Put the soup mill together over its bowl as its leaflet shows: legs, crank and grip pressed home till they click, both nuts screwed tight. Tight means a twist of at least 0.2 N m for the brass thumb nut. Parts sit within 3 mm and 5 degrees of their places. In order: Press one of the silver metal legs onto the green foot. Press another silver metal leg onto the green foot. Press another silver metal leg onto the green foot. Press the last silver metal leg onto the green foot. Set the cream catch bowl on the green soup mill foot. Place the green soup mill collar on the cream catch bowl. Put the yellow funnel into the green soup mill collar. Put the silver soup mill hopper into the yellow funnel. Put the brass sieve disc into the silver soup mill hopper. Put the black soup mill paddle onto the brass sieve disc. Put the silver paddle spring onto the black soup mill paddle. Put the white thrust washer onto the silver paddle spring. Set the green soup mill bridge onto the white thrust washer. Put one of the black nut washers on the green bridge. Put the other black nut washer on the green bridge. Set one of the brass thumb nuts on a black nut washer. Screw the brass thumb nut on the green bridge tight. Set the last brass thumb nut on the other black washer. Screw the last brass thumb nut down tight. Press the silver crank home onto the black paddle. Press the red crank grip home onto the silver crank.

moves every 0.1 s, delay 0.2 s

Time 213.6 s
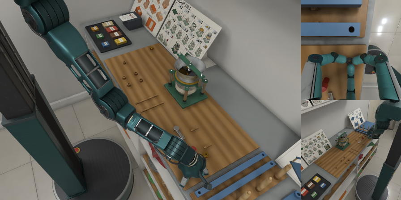C549 R539713331500600500400500502013t500479636i510506637m490506637e467645369

R500500500t500502500i499499499m501499499
Rt500505498i497498496m503498496
Rt500506497i495497495m505497495
Rm504497497
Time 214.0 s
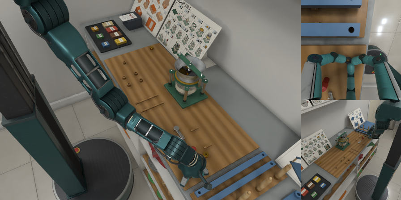C549 R539713331500600500400500502012t500478637i509505637m491505636e467645369

hold
hold
R500496500
R500490501
R500483503500499500500
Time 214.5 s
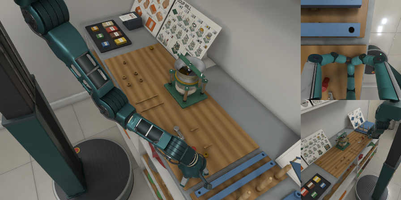C549 R539713331500600500400500502012t500478637i509505637m491505636e467646369

R500479509500498500500
R499478522500495500500
R499478536500492500500
R498476549500489500500
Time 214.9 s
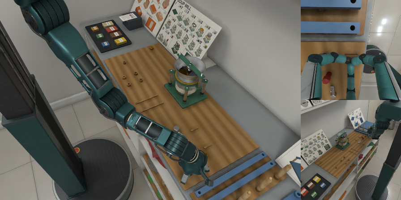C549 R538705335501600500400501499012t500478637i509505636m491505636e466648372

R498474557501487501500
R498474561501486501500
R498474562501486501500t500506496i495496496m503498498
R498474563500486500500
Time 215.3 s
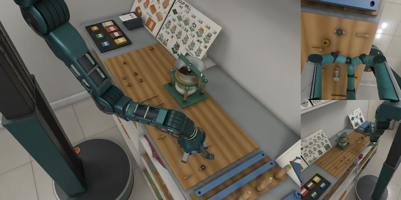C549 R538695354501600500401501484012t500478637i509505636m491505636e462653382

R498473563501486500500i496496496
R498473563501486501500i496496496
R498473562501486501500i496496496
R498473563501486501500i496496497m502498499
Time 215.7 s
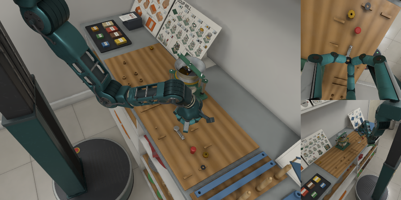C549 R537684381501600500407501464012t500478637i509505636m491505636e463655391

R498473563501486501500i496496497m502498499
R498473563500486500500t500507496i496496497m502498499
R498474563500486500500i496496496m503498498
R498476563501486500500i496496496m503497498
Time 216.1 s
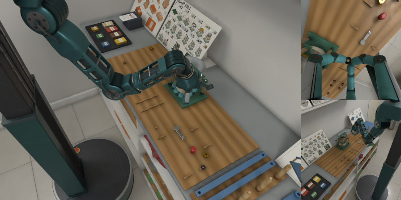C549 R537673407500600500416500446012t500478637i509505637m491505636e468652401

R498477563501486501500i496496496m503497498
R498479564501485501500i496496496m502498498
R498481564501486500500i496496496m502498498
R497483561501487500500i496496496m502498498
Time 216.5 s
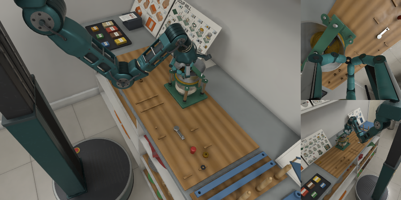C549 R536663434500600500429500429012t500478637i509505637m491505636e475646413

R497485554500488500500i496496496m502498499
R498490543500490500500i496496496m502498499
R499495532501493500500t500507495i496496496m502498499
R500504518501496500500i496496497m502498499
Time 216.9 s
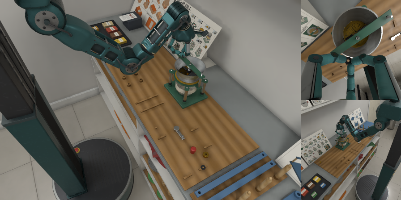C549 R535656461500600499445499417012t500479637i509505636m491505636e479639425

R500510506i496496497m502498499
R500509500i496496497m502497499
R500503500501500499500i496495496m503497498
Ri496495496m503497498
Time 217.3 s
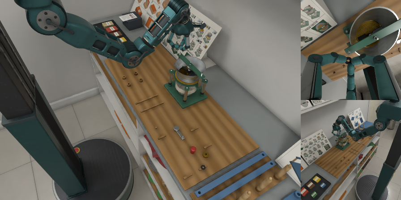C549 R535658465500600500448500415012t500479637i509505637m490506637e478639427

Ri496496496m503497498
R500501499t500505497i497496497m502498498
R502506499i497497497
R503510499499500500500i497497497
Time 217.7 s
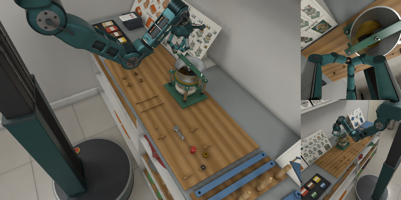C549 R535658465500600501448501415012t500479636i509505637m490506637e478640427

R503512499i497497497
R502511500499500500500i497497497
R501510500i497497498m502498499
R500509500i497497498m502498499
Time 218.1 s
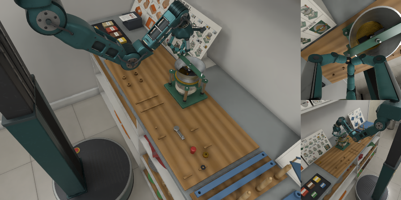C549 R536662465500600500448500415012t500479636i509505637m490506637e477641426

Ri497497498
Ri497497497
R500500500i497497497m502498498
Ri497497497m502498498
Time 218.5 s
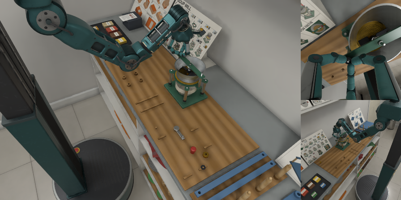C549 R536665465500600499448499415012t500479636i509505637m490506637e476642426

R500501500i497497497m502498498
R500504500i497497497
R500508500i497497498
Ri497497498m502498499
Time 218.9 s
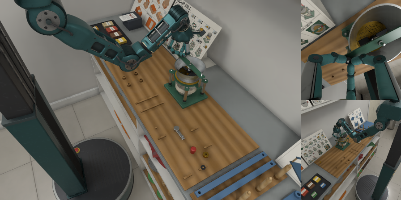C549 R536666465500600499448500415012t500479636i509505637m490506637e476642426

R500502500i497496498m503498499
Ri497497497m503498498
Ri497497497
Rt500504498i498497498m502498498
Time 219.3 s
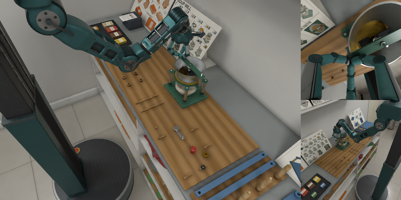C549 R536667465500600499448499415012t500479636i509505637m490506637e475642426

Rt500501499i499499499m501499499
Rt500499500i501500500m499500500
Rt500498500i501501500m499501500
Rt500498500i502501500m498501500
